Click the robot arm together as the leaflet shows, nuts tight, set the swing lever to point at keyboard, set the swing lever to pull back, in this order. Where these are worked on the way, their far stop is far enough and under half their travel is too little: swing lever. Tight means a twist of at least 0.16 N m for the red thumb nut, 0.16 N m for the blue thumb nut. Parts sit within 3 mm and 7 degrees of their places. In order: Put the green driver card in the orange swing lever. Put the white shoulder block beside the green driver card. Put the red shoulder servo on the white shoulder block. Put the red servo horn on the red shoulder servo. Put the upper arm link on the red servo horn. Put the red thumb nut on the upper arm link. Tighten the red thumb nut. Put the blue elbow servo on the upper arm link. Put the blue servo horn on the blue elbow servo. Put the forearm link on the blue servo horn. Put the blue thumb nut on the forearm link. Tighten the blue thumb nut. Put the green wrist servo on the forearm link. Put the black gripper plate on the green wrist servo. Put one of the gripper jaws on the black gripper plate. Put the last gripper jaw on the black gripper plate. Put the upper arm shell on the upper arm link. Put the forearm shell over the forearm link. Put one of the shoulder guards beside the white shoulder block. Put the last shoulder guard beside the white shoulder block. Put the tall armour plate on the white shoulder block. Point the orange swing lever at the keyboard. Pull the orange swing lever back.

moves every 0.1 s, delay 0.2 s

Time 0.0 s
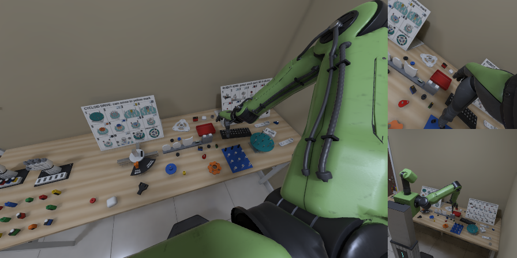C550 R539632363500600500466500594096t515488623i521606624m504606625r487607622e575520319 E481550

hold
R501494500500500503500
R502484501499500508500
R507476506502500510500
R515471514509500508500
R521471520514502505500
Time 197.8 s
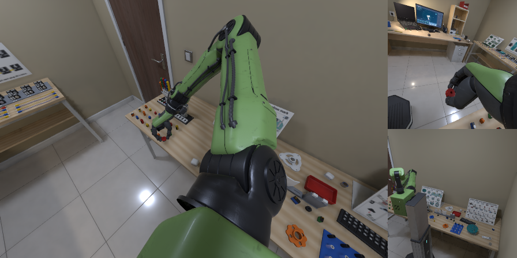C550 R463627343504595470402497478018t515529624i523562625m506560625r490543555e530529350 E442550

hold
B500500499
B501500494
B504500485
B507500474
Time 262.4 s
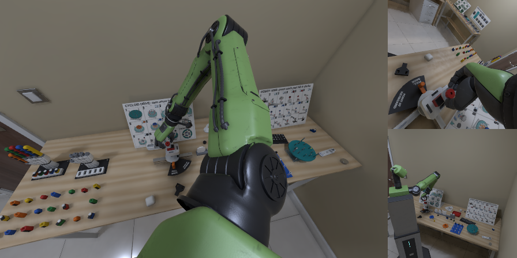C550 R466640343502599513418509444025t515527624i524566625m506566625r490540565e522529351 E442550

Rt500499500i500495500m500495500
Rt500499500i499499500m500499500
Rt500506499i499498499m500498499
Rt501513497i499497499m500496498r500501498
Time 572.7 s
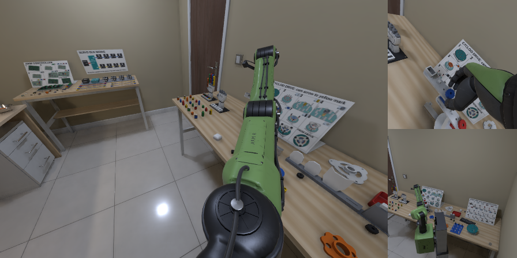C535 R589565419497600493561507579033t515523624i524571626m506571626r490540566e555550343 E440535

R500500498508455500500
R499500498509456495500
R498500498510457490500
R498500497509461487500
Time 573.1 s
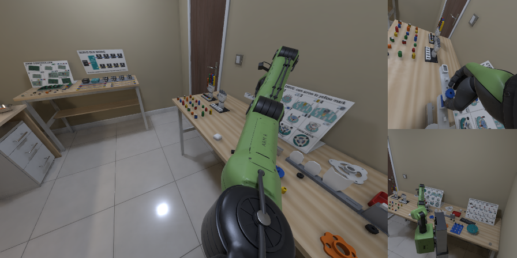C535 R589565419498600499502501600033t515523624i524571626m506571626r490540566e557548341 E440535

R499500497506475491500
R500500499503490496500
hold
hold
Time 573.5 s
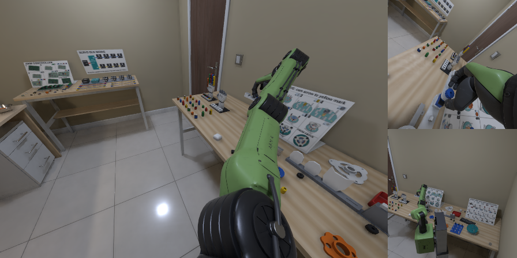C535 R589565419509599511458493590033t515523624i524571626m506571626r490540566e558547341 E440535

R499500499t500504500i500495500m500495500
Rt500505500i500494500
Rt500505500i500494500m500494500
Rt500504500i500494500m500494500
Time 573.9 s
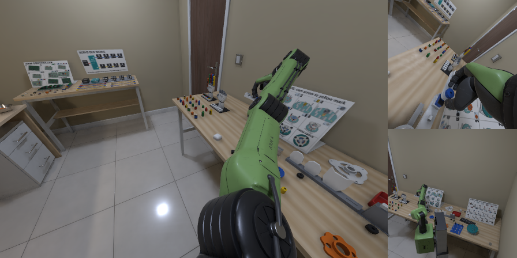C535 R589565419509599512457493590027t515526624i524567626m506567626r490540566e558547341 E440535

Rt500504500i500494500m500494500
Rt500504500i500498500m500494500
Rt500503499i499497499m500498499
Rt501508498i499495498m500496498r500500498
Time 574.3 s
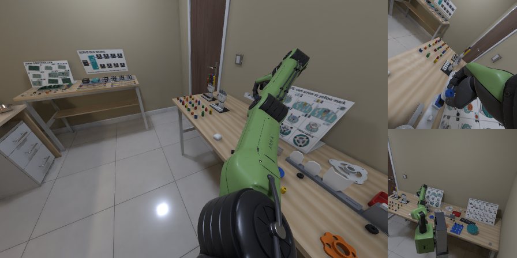C535 R589565419509599512457493590019t515529625i524562626m506562626r490540566e558547341 E440535

Rt501512496i499493497m500494496r500500497
Rt501510497i499494498m500496497r500500497
R500500499499502501500r500500497
R500500500497511504500r500500497
R501500501494521508500m499495499r500500497
R501500501493527509500r500500497
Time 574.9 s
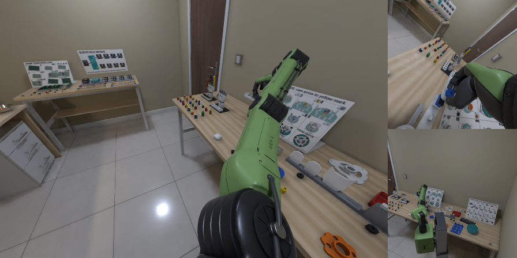C535 R589565419508599510460494591017t515530624i524562625m507562625r490540562e558548341 E440535

R501500501493529508500m500494498r500501497
R501500501493529506500t502511497i499493498
R501500501494529504500t502513497i499492498m500494498r500501498
R501500501494529501500r500501498
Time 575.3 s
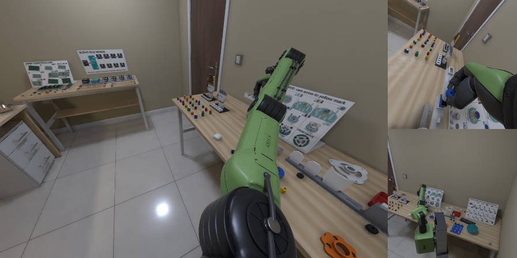C535 R589565419498600499497501600017t514530624i524562625m506562625r490541558e557548341 E440535

R500500500494530499500i498493498
R499500500496530497500t503513496r500501499
R499500500497530495500
R499500500499529495500
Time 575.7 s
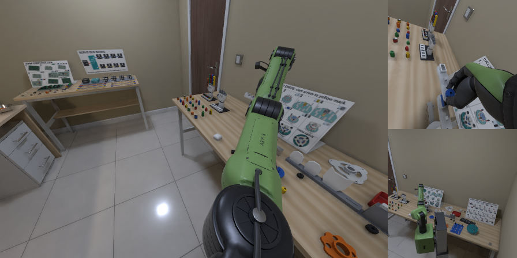C535 R589565419496600492539509592017t514530624i524561625m506561625r490542556e556550342 E440535

R499500499501529496500
R499500499504530497500
R500500498506530498500
R500500498508529500500
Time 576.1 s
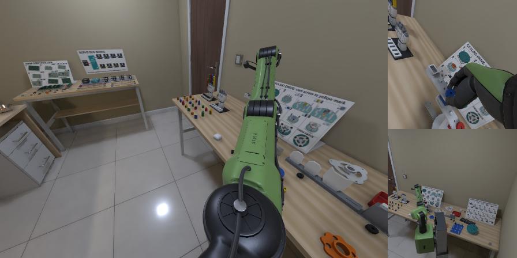C535 R589565419499600493574505568017t515530624i524561625m506561625r490543556e554551343 E440535

R499500498509528500500
R499500498510528500500
R499500498510526501500
R500500498507517501500
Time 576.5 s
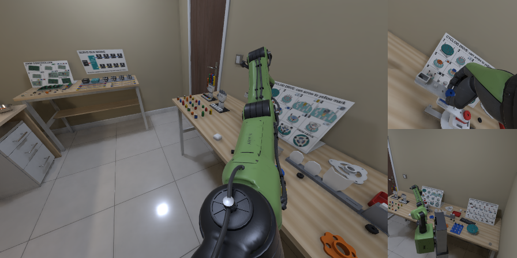C535 R589565419500600505595498532017t515530624i524561625m506561625r490543556e554552343 E440535

R500500499t501510497i499495498m500496499
Rt500503499i500498499m500499499
R499500500500500500500t500499500i500501500m500501500
Rt500498500i500502500m500502500
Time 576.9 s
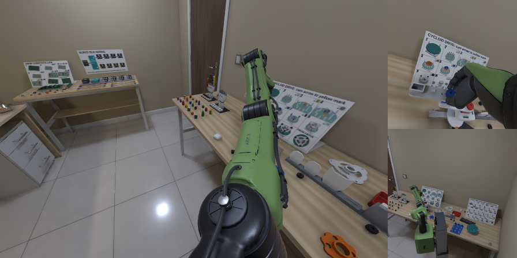C535 R589565419501599513599497512018t515529624i524562625m506561625r490543556e554552343 E440535

Rt500497500i500503500m500503500
R500500500t500496500i500504500m500504500
Rt500496500i500507500m500508500r500498504
Rm500506500r500497506
Rr500498508
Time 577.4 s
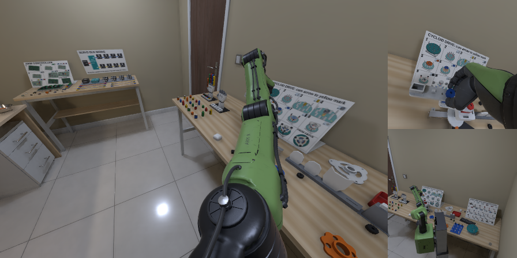C535 R589565419501599513599497512026t515525624i524566625m506566625r490543556e554553343 E440535

hold
R500499500499497500500r500500504
R500499501493483500500
R500498502488468500500m500500501
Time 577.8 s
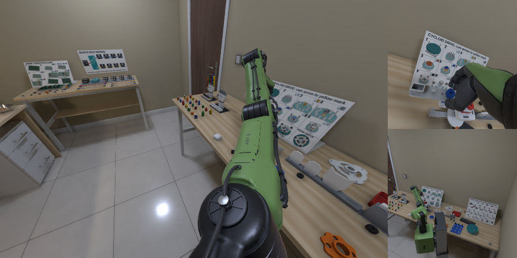C535 R589565419501599513599497513033t515523624i524571625m506571625r490540564e554552343 E440535

R500498503487459500500
R501499502489457501500
R501499501493455503500
R501499500497455505500
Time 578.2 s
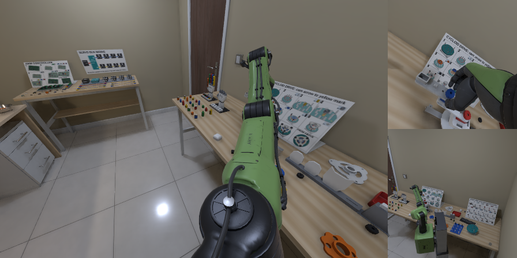C535 R589565419499600497583503555033t515523624i524571625m506571626r490540566e554551343 E440535

R501499500502455505500
R500500499505456504500
R500500498508456500500
R499500498509456495500
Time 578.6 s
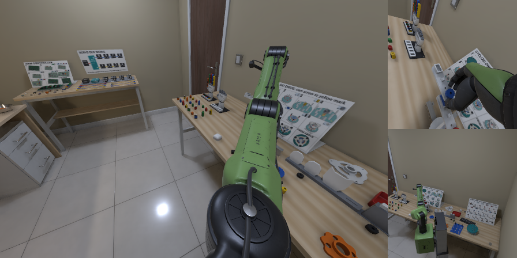C535 R589565419496600493533508594033t515523624i524571625m506571626r490540566e556549342 E440535

R498500498510456490500
R498500498510460487500
R499500498507475491500
hold
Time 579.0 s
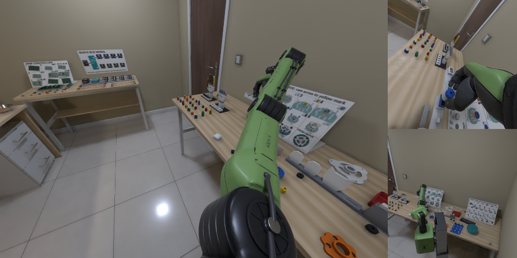C535 R589565419505600506471495596033t515523624i524571625m506571626r490540566e558548341 E440535

R500500499500499499500
hold
hold
hold
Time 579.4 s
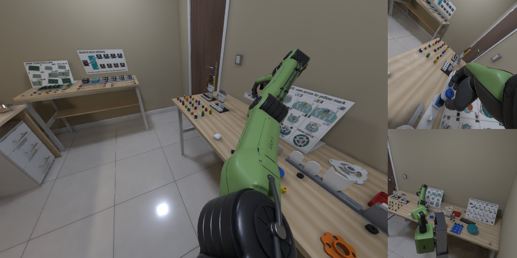C535 R589565419509599512457494590033t515523624i524571625m506571626r490540566e558547341 E440535

R500501499t500503500i500496500m500495500
Rt500504500i500495500m500494500
Rt500504500i500495500m500494499
R499500500500500500500t500503501i500495500m500494500
Rt500503500i500495500m500495500
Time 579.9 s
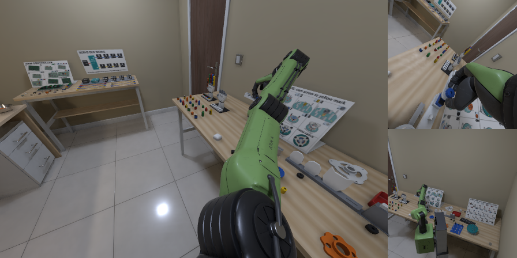C535 R589565419509599511457494590024t515527624i524566625m506565625r490540566e558547341 E440535

Rt500504500i500494500m500501500
R500499499t500501500i500499500m500499500
Rt501506499i499497499m500495499
Rt501510497i499495498m500492497r500500497
Rt501510497i499494498
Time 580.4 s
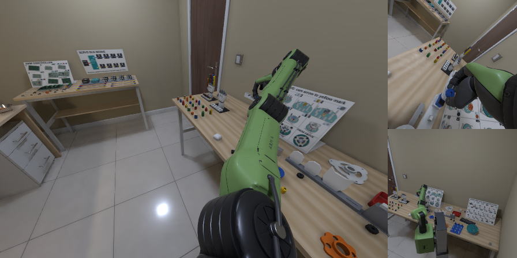C535 R589565419509599511457494590020t515528625i524563626m506563626r490540566e558547341 E440535

R500500499499502501500t501511497i499493498m500493497r500500497
R500500500497511504500r500500497
R501499501494521508500t501512497
R502499501493527509500t502513497i499493498m499493498r500500497
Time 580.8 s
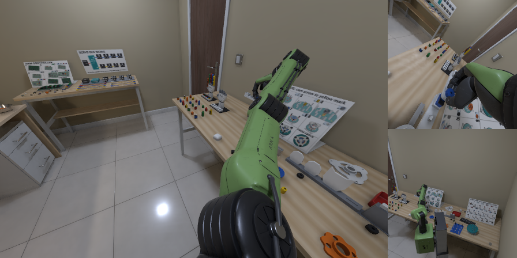C535 R589565419508599510460494591017t514530624i524562625m506561625r490540562e558548341 E440535

R502500501493529508500t503515496i498492498m499492497r500501497
R501500501494530505500
R500499501494530503500r500501498
R500499500494530501500r500501498
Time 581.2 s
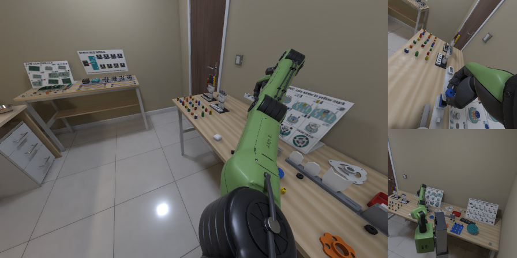C535 R589566419498600499497501600017t514530624i524562626m506560625r490541558e557549341 E440535

R500499500494530499500
R499499500496530497500
R498499500497530495500m500494498r500502499
R499499500499530495500
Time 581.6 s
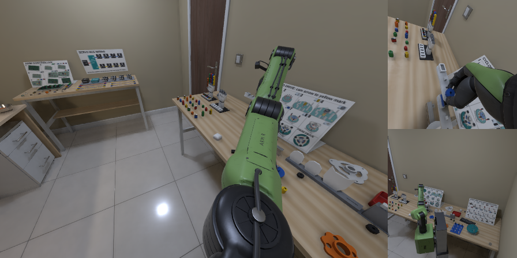C535 R589565419496600492540509591017t515529624i524562626m506560625r490542556e555550342 E440535

R499499499501528496500
R499499499502518498500
Rt503512497i499495498m500495498
Rt502504499i500499499m500498499
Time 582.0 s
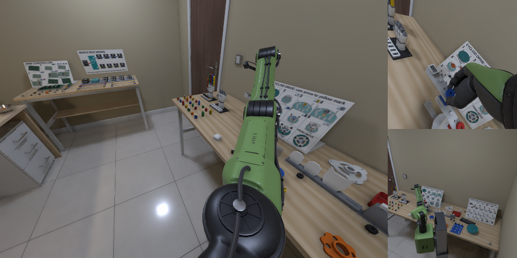C535 R589566419500600493573505568017t513529624i523561626m506561625r490544555e554551343 E440535

Rt501499500i500501500m500500499
Rt501498500i500503501m500502500
Rt501497500i500504500m500503500
Rt500496500i500505500m500504500
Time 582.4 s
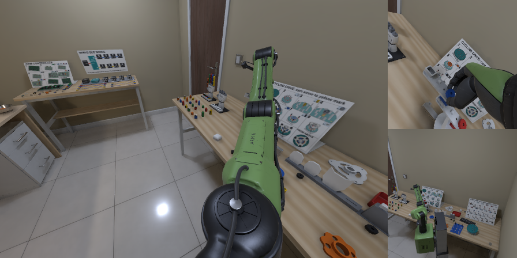C535 R589566419499600493575505566020t513527625i524562625m506562625r490544555e554551343 E440535

R500500499t501495500i500507500m500507500r500498504
Rt501497500m500506500r500499505
Rr500499505
Rt501500500r500499505
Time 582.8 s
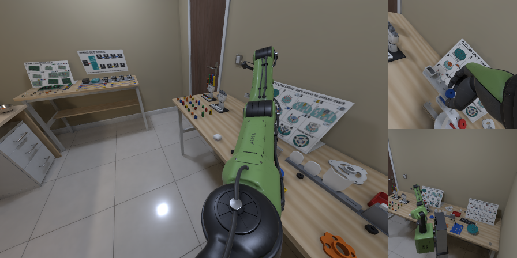C535 R589566419499600493575505566031t514523625i524569626m506568625r490542558e554551343 E440535

R500500500500497500500r500499505
R500499500499483503500r500499504
R500498500499467505500
R501498499502459506500r500499501
